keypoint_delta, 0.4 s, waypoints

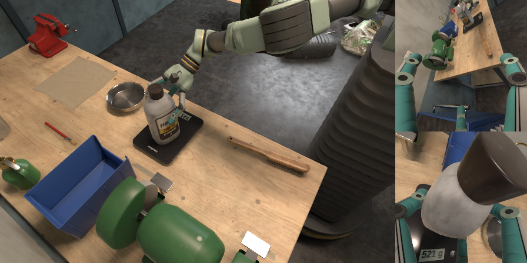R -147 570 523, -63 62 -47, -63 -5 78, 75, tips 0 -70 145, 26 21 145, -27 19 145. L 491 433 225, -89 43 13, 24 21 95, 142, tips 0 82 147, 71 -41 147, -71 -41 147. Camera 707, -3 80 60, 100 4 0

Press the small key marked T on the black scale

R499500500544504448460499552t500490502i542519502m460520503 L499500500
